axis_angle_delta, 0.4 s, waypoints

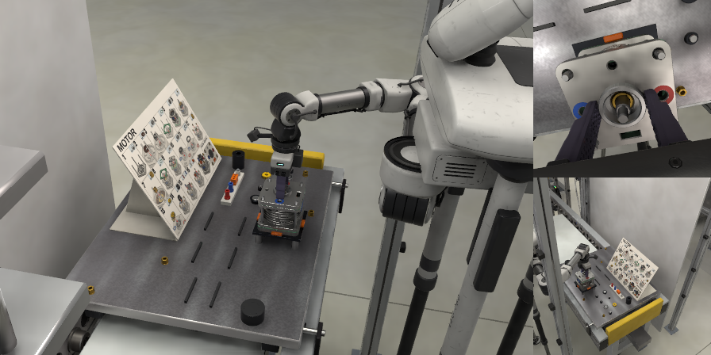R 511 -205 150, 0 0 -100, -9 -100 0, 47. Base. Camera 451 971 965, 7 -83 -56, -99 -11 3

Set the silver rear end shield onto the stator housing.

position: 0.1 0.1 -0.2; rotation: -0.76 -0.65 0.06 0.1; gripper: 6.2
base: 0.0 0.0 0.0
